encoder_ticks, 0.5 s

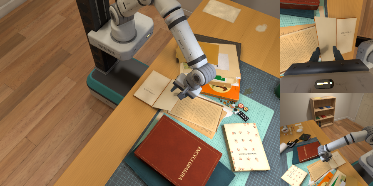R joints 23 37 82 -8 78 70, 554 -241 81, -32 0 -95, -95 1 32, 44. Torso joints 328. Camera 679 -743 937, -28 41 -87, 83 56 0
2310,2474,2982,1962,2933,2847,44,328

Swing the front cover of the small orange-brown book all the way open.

2305,2533,2971,1958,2901,2858,44,328
